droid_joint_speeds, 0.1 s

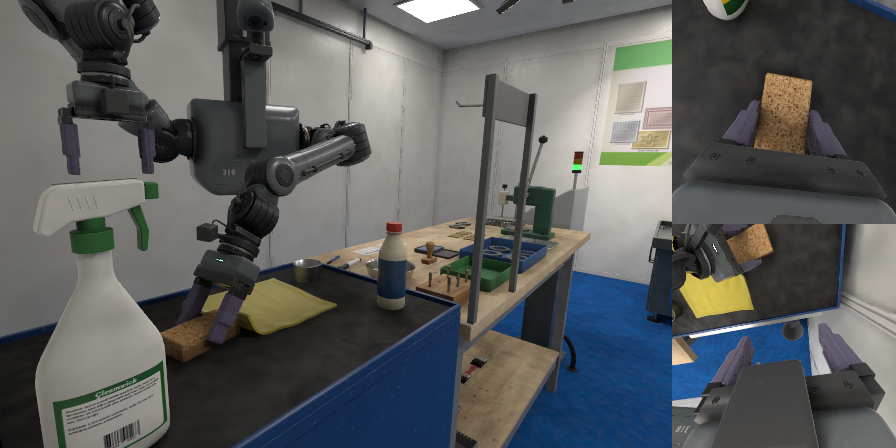R joints -26 146 32 100 -70 45 117, 479 -328 1234, 0 0 -100, 34 -94 0, 94. L joints 90 -9 -109 60 -38 2 -76, 592 -220 984, 30 -51 -81, -86 -50 0, 65. Torso joints 454. Base. Camera 1166 -277 1254, -87 45 -18, 45 89 2

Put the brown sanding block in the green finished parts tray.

[0.00, 0.00, -0.01, -0.01, 0.00, 0.00, -0.01, 0.00, 0.01, -0.21, 0.00, -0.33, -0.03, 0.15, -0.04, 0.36, 0.001, 0.000, 0.000, 0.00]
